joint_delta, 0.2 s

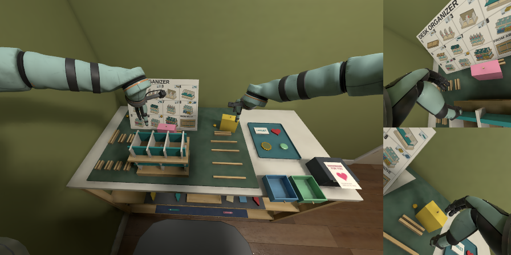R joints 113 52 -126 92 -121 42 -103, 600 -196 994, 0 4 -100, 99 -11 0, 59, tips 12 3 105, 18 75 106, 3 75 105. L joints 110 62 -105 106 -125 92 -106, 498 217 1043, -22 -5 -98, -78 -59 20, 49, tips 12 -8 104, 18 -70 105, 3 -70 105. Torso joints 287. Base. Camera 119 3 1414, 68 3 -73, 4 -100 0

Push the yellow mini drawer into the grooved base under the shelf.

R486479502460518500485503t500498500i500502500m500502500 L476489513465522451433504t500503500i500498500m500498500 B500500500
